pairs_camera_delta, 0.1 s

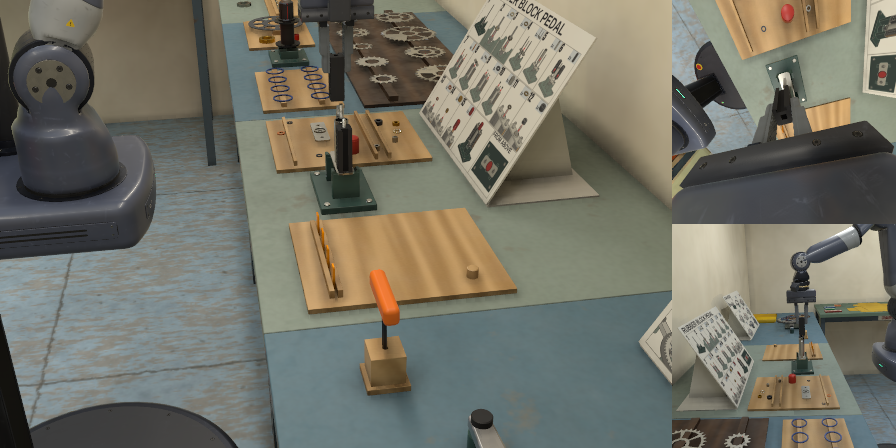R 0 -252 1302, 1 88 47, 99 -8 13, 22. Base. Camera 1456, -2 -88 -47

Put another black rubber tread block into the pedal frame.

position x=+0 y=+4 z=+2 grip=-4 | base forward=+0 left=+0 turn_left=+0.0
